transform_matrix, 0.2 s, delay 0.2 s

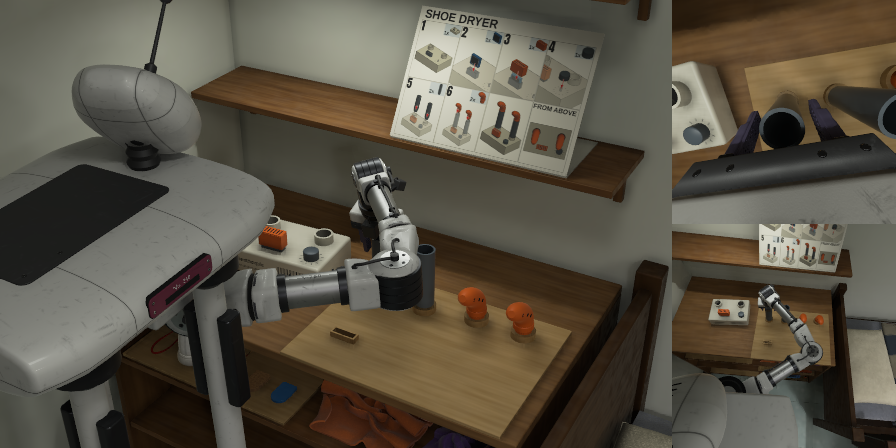R 781 -89 954, 26 1 -97, 4 -100 0, 67. Base. Camera -778 -937 2064, 73 46 -51, 51 -86 -3
matrix: 0.965 0.039 0.258 0.781 0.038 -0.999 0.010 -0.089 0.258 0.000 -0.966 0.954; gripper: 0.067
base: 0.000 0.000 0.000

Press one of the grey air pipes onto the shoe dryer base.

matrix: 0.965 0.039 0.259 0.783 0.038 -0.999 0.010 -0.088 0.259 0.001 -0.966 0.945
